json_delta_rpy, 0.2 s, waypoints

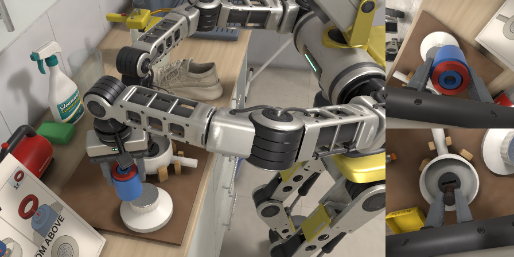R 526 18 127, 0 0 -100, 39 92 0, 18. L 570 203 180, 0 0 -100, 100 0 0, 55. Base. Camera 473 767 808, -6 -73 -68, -99 13 -5

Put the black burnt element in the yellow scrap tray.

{"right": {"position": {"x": 0.0, "y": 0.0, "z": 7.0}, "rotation": {"roll": 0.0, "pitch": -0.1, "yaw": -0.9}, "grip": 0.07}, "left": {"position": {"x": -0.2, "y": -0.1, "z": -0.2}, "rotation": {"roll": -0.1, "pitch": -0.2, "yaw": 0.5}, "grip": 0.37}, "base": {"forward": -0.4, "left": 0.0, "turn_left": 0.0}}
